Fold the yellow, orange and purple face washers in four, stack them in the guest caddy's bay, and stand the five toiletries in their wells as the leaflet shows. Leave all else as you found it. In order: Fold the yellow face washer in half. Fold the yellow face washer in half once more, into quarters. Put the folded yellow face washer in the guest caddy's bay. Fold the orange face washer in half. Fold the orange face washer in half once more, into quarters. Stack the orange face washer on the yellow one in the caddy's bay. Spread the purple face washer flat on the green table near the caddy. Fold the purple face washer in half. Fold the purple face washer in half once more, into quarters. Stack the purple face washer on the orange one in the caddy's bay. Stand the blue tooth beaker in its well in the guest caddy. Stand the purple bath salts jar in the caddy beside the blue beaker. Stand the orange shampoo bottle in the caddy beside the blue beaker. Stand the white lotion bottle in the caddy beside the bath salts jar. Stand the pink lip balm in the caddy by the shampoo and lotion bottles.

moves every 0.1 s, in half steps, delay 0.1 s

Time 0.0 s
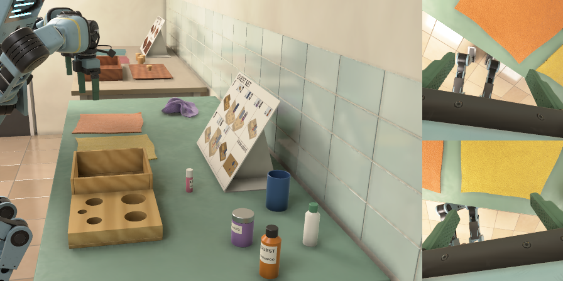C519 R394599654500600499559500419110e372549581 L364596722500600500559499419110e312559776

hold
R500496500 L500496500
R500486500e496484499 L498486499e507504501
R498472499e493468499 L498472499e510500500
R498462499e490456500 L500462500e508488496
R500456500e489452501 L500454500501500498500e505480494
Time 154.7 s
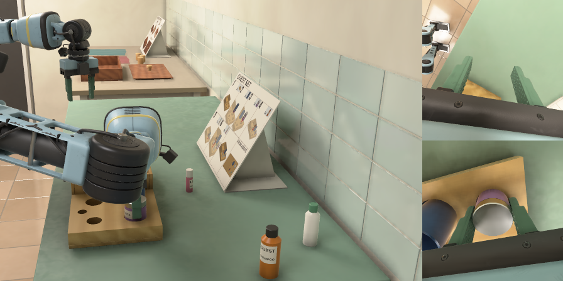C519 R455632510500600500522500402050e461571433 L392596636500600500580500560061e316546640

hold
hold
hold
hold
hold
R500500500500500500510
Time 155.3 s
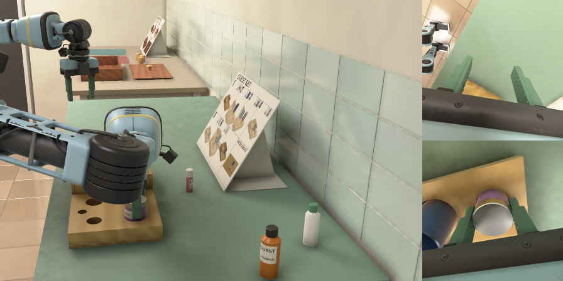C519 R455632510500600500522500402050e461571433 L393596636500600500580500560061e316546640

hold
R500500500500500500505
hold
R500500500500500500504
R500498500
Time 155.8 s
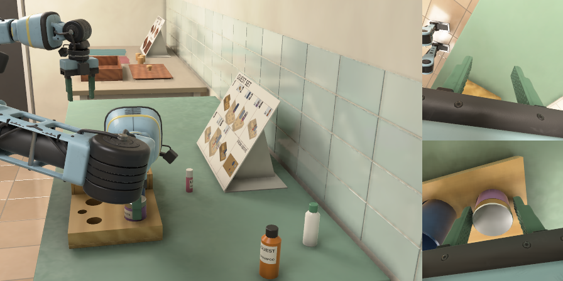C519 R455632510500600500522500402066e461571433 L393596636500600500580500560061e316546640

R500496500
R500488500
R500476500
R500456500
R505442497
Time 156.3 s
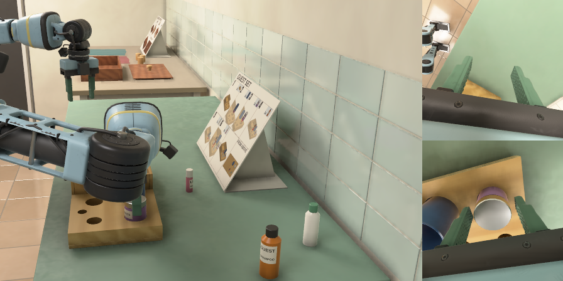C519 R455628510500600500522500402066e461570433 L393596636500600500580500560061e316546640

R520442488
R540452478
R563470466
R579486455500498500503
R587494451
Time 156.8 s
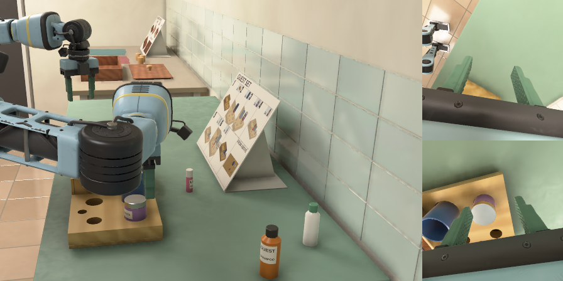C519 R466615504500600500522500402066e461565428 L393596636500600500580500560061e316546640

R590494451e490484471
R591494450
R591494450
R590494451
R590494451
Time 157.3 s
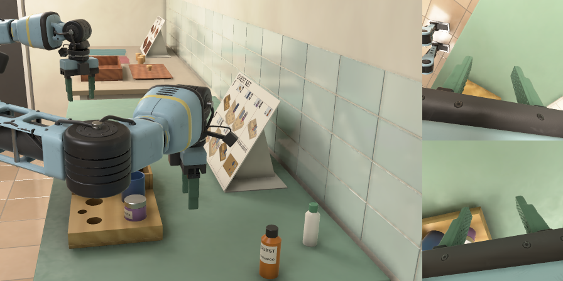C519 R490614490500600501523501403069e457562420 L393596636500600500580500560061e316546640

R590494451
R588494450
R590494451
R588494453e513494528
R584494455e515492535
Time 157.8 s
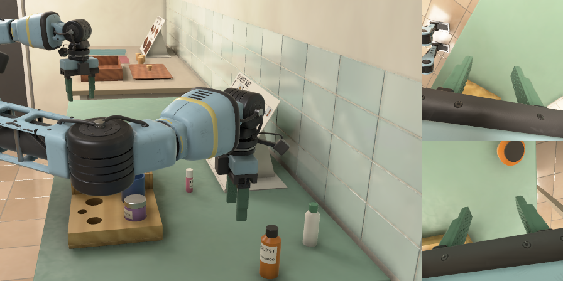C519 R515612475500600501523501403069e458562422 L393596636500600500580500560061e316546640

R576494458498500499500e516492541
R556498471e511496534
R534498483e508496522
R515498494
hold
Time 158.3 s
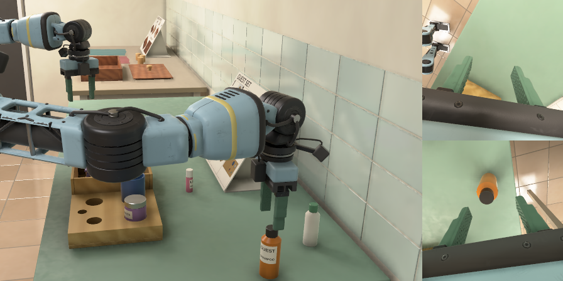C519 R530611466499600500523500403069e462560430 L393596636499600500580500560061e316546640

hold
hold
R502516507
R503532512
R503548515
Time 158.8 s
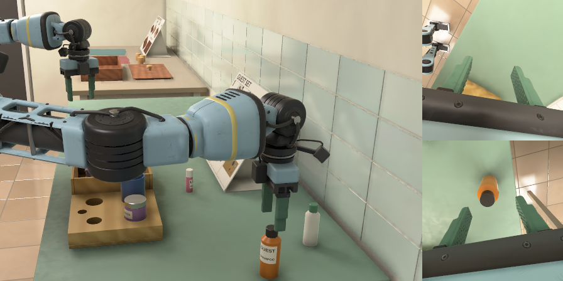C519 R530613468500600500523500403069e462561431 L393596636500600500580500560061e316546640

R503558510
R502564504
R502562501
R500550500
R500534500
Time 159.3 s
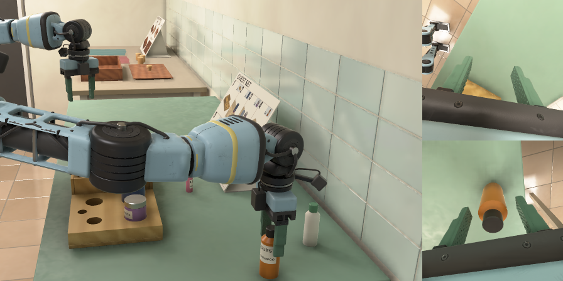C519 R531629469500600500523500403069e462567434 L393596636500600500580500560061e316546640

R500518500
hold
hold
hold
R500498500500500500463
hold
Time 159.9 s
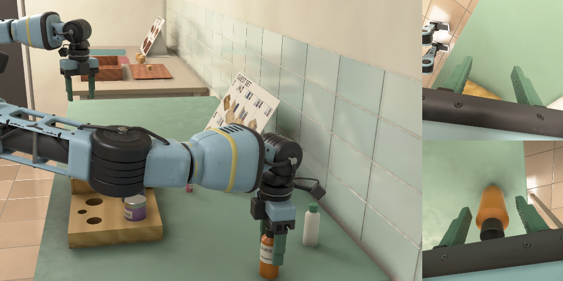C519 R531633469500600500523500403069e462569435 L393596636500600500580500560061e316546640

R500500500
hold
hold
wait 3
R500488500
R499470502
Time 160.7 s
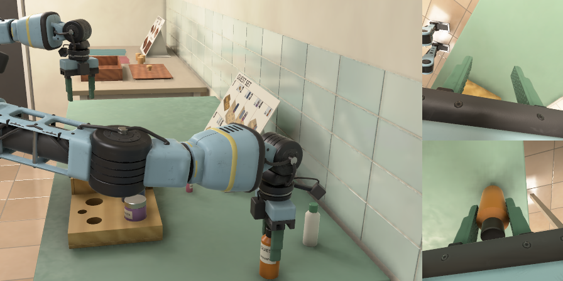C519 R531632469500600500523500403040e462569435 L393596636500600500580500560061e316546640

R492444504501498498500
R483424509500496500500e496468479
R469410516500492500500e496460473
R456410524500488500500
R442424528499484502500
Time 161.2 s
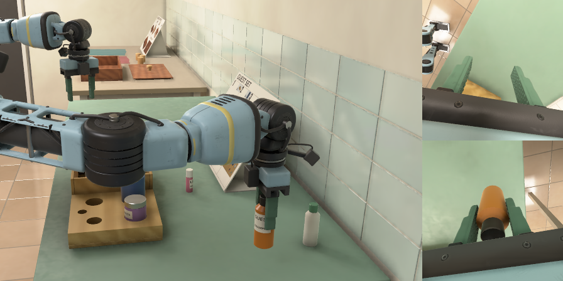C519 R526614472501600500527500404040e462562430 L393596636499600500580501560061e316545640

R433436536500480503500
R421462542500476503500
R409484548502474501500
R403496551500474500500
R401500554499472502500e496498492
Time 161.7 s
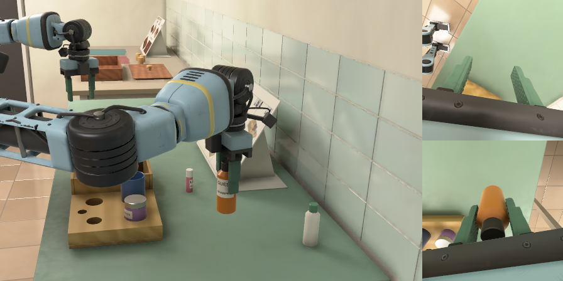C519 R505602483501600500547500411040e459559423 L393596636500600500580500560061e316546640

R401500554500472503500e500496500
R401500554500472503500
R399502553500472503500
R399502553502472501500
R398502555500472500500
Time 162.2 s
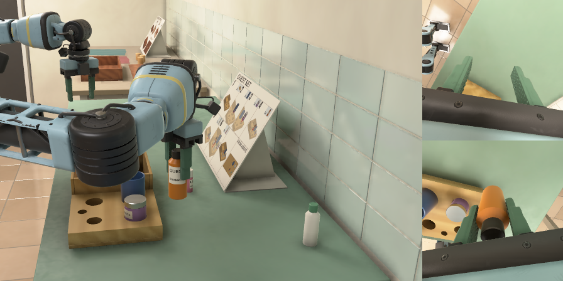C519 R478602498500600500568500427040e459559424 L393596636499600500580500560061e316546640

R401500554500472500500e515500542
R401500554500472503500e516498551
R402500553500472503500e516500561
R401500554500472500500e517502569
R401500554500472500500e515502578
